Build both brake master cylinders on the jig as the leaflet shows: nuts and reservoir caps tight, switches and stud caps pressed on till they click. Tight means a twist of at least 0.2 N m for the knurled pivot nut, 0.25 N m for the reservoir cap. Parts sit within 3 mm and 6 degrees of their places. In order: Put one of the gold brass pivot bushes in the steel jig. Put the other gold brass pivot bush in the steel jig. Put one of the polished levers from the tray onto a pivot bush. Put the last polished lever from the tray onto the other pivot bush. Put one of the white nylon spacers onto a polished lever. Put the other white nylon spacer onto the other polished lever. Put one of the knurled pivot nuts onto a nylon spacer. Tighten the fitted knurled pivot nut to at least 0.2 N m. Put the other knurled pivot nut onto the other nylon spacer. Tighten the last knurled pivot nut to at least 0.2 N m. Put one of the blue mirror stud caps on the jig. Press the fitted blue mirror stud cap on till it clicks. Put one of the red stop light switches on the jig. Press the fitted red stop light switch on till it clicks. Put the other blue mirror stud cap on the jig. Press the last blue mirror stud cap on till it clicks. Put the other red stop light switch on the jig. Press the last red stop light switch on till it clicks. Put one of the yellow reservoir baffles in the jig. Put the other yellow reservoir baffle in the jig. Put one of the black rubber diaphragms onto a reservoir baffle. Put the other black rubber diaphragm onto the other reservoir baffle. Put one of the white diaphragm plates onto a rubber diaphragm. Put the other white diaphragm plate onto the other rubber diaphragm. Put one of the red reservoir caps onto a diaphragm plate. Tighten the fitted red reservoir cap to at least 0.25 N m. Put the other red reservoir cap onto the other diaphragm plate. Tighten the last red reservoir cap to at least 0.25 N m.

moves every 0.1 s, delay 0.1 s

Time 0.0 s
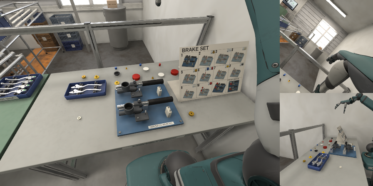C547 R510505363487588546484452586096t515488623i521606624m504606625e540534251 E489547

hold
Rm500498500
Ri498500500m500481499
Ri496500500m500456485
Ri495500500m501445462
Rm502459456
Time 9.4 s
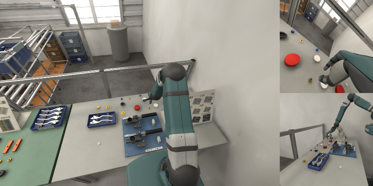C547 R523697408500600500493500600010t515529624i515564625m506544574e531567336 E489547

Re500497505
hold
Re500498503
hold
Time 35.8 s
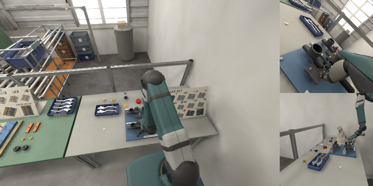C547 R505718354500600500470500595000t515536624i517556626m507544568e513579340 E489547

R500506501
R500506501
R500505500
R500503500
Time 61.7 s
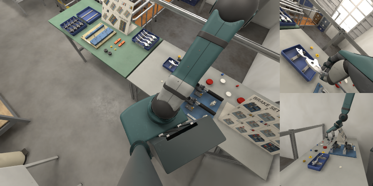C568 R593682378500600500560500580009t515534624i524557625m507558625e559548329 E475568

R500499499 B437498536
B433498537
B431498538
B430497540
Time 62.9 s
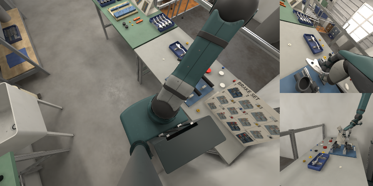C568 R593682378500600500560500580009t515534624i524557625m507558625e559548327 E475568

R500501502 B485499509
B494500503
R500500501
Rt500510497
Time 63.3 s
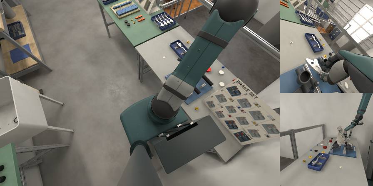C568 R593682378500600500560500580009t515534624i524557625m507558625e560548326 E475568

hold
hold
hold
R500501499
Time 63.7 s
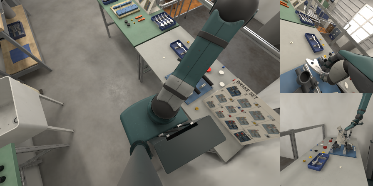C568 R593682378500600500560500580009t515534624i524557625m507558625e560548327 E475568

R502504490501503501500
R504508478502507502500
R506512466504512502500
R507516458505514502500
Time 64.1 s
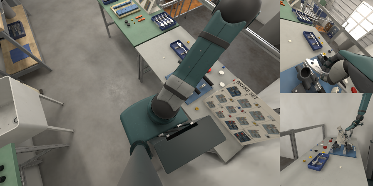C568 R594685370498600503567499574009t515534624i524557625m507558625e563549326 E475568

R508521455504515502500
R507526457504515502500
R506528466503512501500
R505528477502508500500
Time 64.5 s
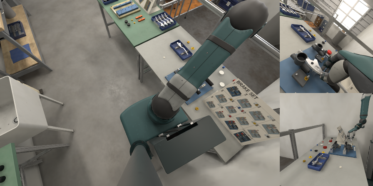C568 R597695353497599510581497558009t515534624i524557625m507558625e574556326 E475568

R503524488
R502519495
R501512498
R500507499
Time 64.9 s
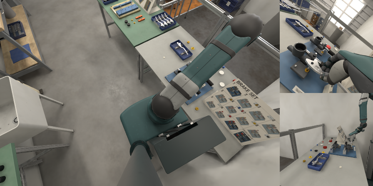C568 R598704350498599510583496556009t515534624i524557625m507558625e580565328 E475568

hold
hold
R500500500
hold
hold
R499500500
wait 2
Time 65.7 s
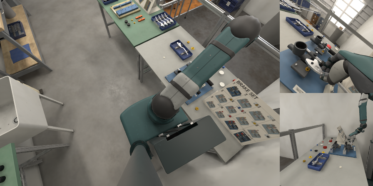C568 R597705350498599511583496556009t515534624i524557625m507558625e580566329 E475568

R500500500500501501500
R500501499501502502500
R500502499501503502500
R499504500
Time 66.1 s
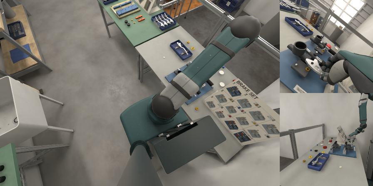C568 R597705350496599511585497553009t515534624i524557625m507558625e581566329 E475568

R499505500
R500505500
R500504500t502509498i498494498
R500503500
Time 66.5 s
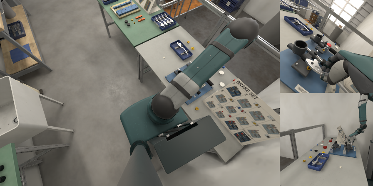C568 R597707350496599512585498553009t515534624i524557625m507558625e581568330 E475568

R500504501
R500505501
R500505500
R500505500
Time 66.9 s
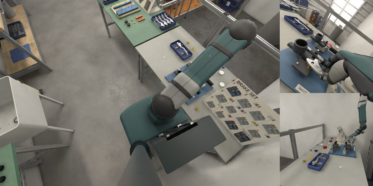C568 R597709350496599512585498553009t515533624i523557625m506558625e582570330 E475568

R500506499
R500506500t500510497
R500505500
R499503500
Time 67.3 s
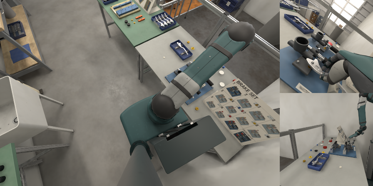C568 R597712350496599512585498553009t515534624i523557625m506558625e583573331 E475568

hold
R500500500
hold
hold
R500502500
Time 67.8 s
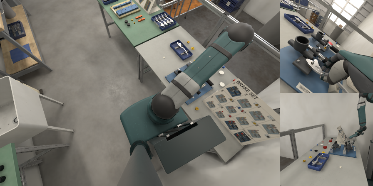C568 R597712350496599512585498553009t515534624i523557625m506558625e583573331 E475568

R500503500
R501503500500501500500
R501503500
hold
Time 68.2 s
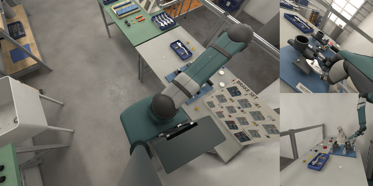C568 R598713350496599512585497553009t515534624i523557625m506557625e584574332 E475568

R501502500500500500500
hold
hold
R500500500
hold
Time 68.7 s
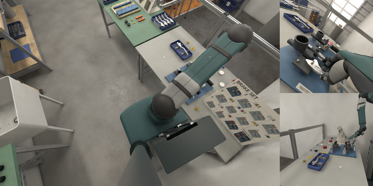C568 R598713350496599512585497553009t515533624i523557625m506557625e584574332 E475568

hold
hold
R500500500
hold
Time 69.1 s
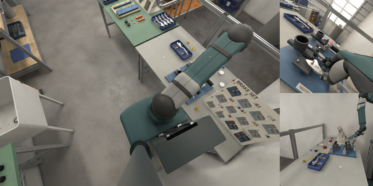C568 R597713350496599512585498553009t515533624i523557625m506557625e584574332 E475568

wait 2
Ri500495498
Rt500505499i500498499m500498499
Rt500499500i500501500m500501500
Rt500498500i499502500m500502500
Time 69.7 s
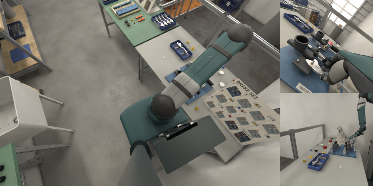C568 R597713350496599512585498553010t515533625i523557625m507558625e584574332 E475568

Rt500496500i500504500m500504500
Rt500494500i500508500m500508500
Rt501496500m500506500
Rt501499500
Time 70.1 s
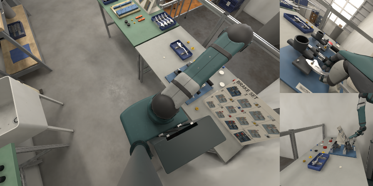C568 R597713350496599512585497553023t515527625i523565625m507565625e584574332 E475568

Ri501501500
R500494500
R500484500
R507473502499499499500
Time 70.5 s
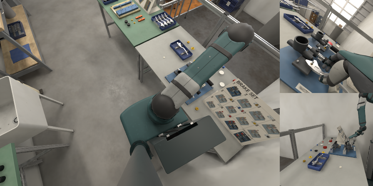C568 R597710350496599512585498553023t515528625i524566625m507566625e583571330 E475568

R518466505498497497500
R528466509496496496500
R534471514494494497500
R533478515493494499500
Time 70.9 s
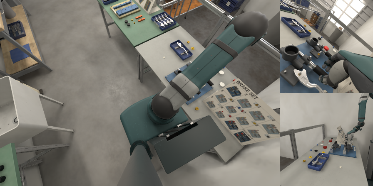C568 R610696355500600505581497559023t515528625i524566625m507566625e578558323 E475568

R527484513494495500500
R517490508496497500500
hold
R502499501
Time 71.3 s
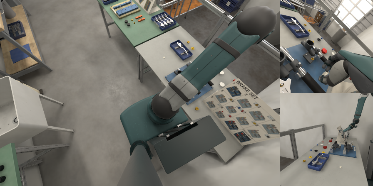C568 R616692357499600500579501562023t515528625i524566625m507566625e576555321 E475568

hold
R500500500
B503500502
B512500506
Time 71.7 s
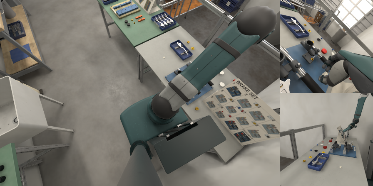C568 R616692358499600500579500562023t515528625i524566625m507566625e576555321 E475568

B524500512
B535501518
R499501502 B545501524
B554501527
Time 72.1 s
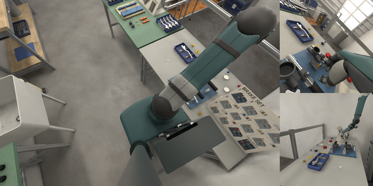C568 R616692358499600500579500562023t515528625i524566625m507566625e577555319 E475568

B561502530
R499500501 B565502534
B567502533
B567502533
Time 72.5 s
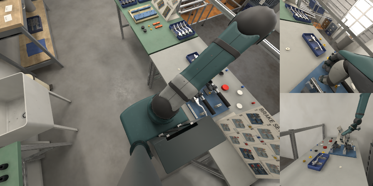C568 R616692357499600500579500562023t515528625i524566625m507566625e576555321 E475568

B565502533
B560502530
B553501526
B544501521
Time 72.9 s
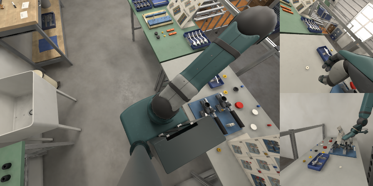C568 R616692357499600500579500562023t515528625i524566625m507566625e576555320 E475568

B534501517
B523500512
B511500504
hold
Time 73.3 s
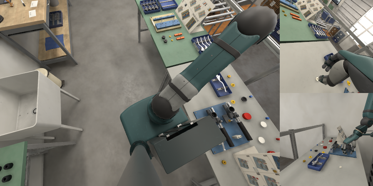C568 R616692357500600500579500562023t515528625i524566625m507566625e577555320 E475568

hold
hold
hold
hold
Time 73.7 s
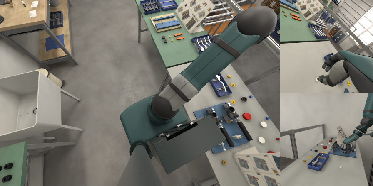C568 R616692357499600500579500562023t515528625i524566625m507566625e576555321 E475568

hold
R512501501501503501500t500499500i500501500m500501500
R525502504501506501500
R538504506501508503500
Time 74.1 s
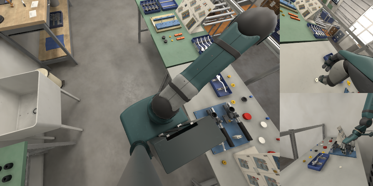C568 R621693358498600501581501558024t515527625i524566625m507566625e578557321 E475568

R547505507501509503500
R551505508501510504500
R552505510501510505500
R552506511501510505500
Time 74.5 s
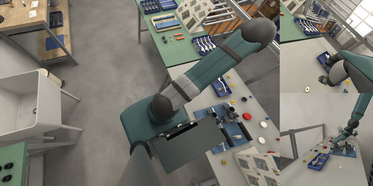C568 R641695362492600503588506547025t515527625i524566625m507567625e585564320 E475568

R551508512501509504500
R551508511502509503500
R551509510503508500500
R551511507504507498500
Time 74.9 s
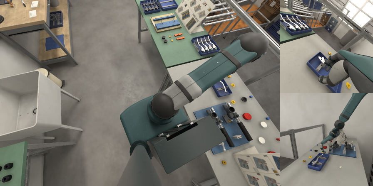C568 R662699367487599507593510535025t515527625i524566625m507567625e593578321 E475568

R549513505505507496500
R544512503505506495500
R536511501504504494500
R524511500503502495500
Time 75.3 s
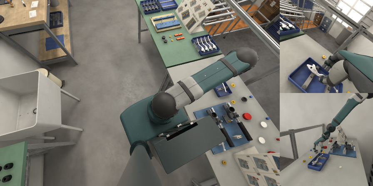C568 R681704370493599514596503528025t515527625i524566625m507567625e599593320 E475568

R512512500
R505510500
R502507500
hold
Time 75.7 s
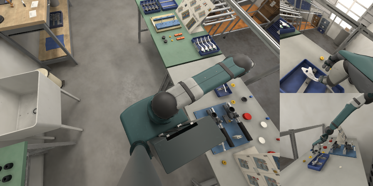C568 R685708370495599515596501527025t515527625i524567625m507567625e601599320 E475568

R500502500
hold
hold
hold
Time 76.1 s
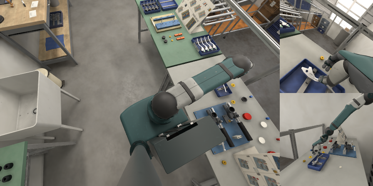C568 R685708370496599515596500527025t515527625i524567625m507567625e601599320 E475568

R499514499
R498528499
R498532499
R499525499
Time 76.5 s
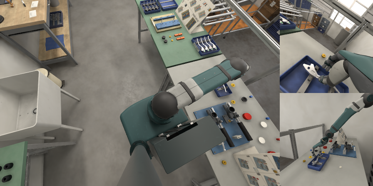C568 R684717370495599515596501527025t515527625i524567625m507567625e601607320 E475568

R499518499
R499513500
R499508500
R500504500
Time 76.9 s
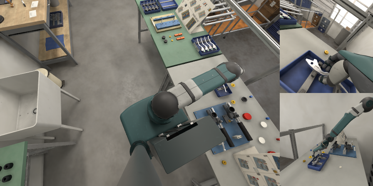C568 R684723369496599515596500527024t515527625i524567625m507566625e602612321 E475568

R500503500
hold
Rm500503501
Rt500506500i500496500m500497501
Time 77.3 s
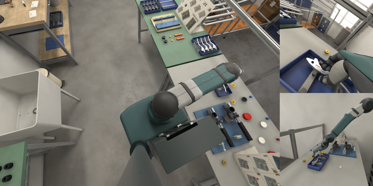C568 R684724369496599515596500527024t515527625i524567625m507565625e602613321 E475568

Rm500496501
Rt500506500i500496500m500495500
Rt500505499i500495500m500494499
Rt500505500m500494500
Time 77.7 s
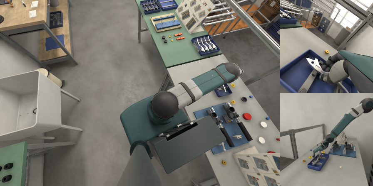C568 R684724370496599515596500527012t515534624i524561625m507560625e602613321 E475568

Rt500500499i500495500m500499500
R500500500t500502499i499499499m500499499
Rt501507498i499498499m499498498
Rt501511497i499498499m499496498
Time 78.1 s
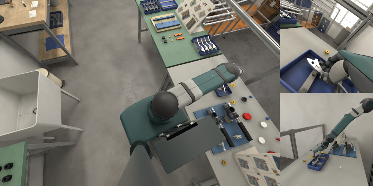C568 R684724370496599515596500527011t515534624i524560625m507559625e602613321 E475568

Rt501511497i499496499
Rm500495498
hold
hold
R500489500
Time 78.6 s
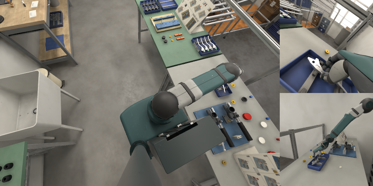C568 R684724370496599515596500527009t515535624i523560625m507558625e602613321 E475568

R500478500
R501468500498497499500
R500465501495493498500
R500469502493490498500
